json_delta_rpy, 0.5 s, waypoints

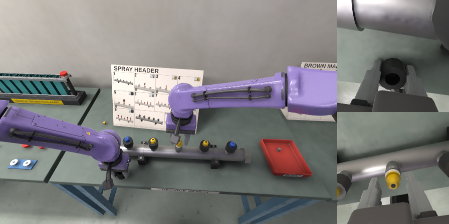R 457 -9 133, 0 0 -100, 0 -100 0, 40. L 362 212 17, 0 0 -100, 0 -100 0, 37. Base. Head 5 46. Camera 131 6 622, 69 6 -72, 8 -100 0

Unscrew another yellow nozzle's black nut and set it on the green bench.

{"right": {"position": {"x": 0.0, "y": -0.2, "z": -7.0}, "rotation": {"roll": 0.1, "pitch": -0.1, "yaw": -0.2}}, "left": {"position": {"x": -0.6, "y": 0.1, "z": -0.8}, "grip": 0.29}}
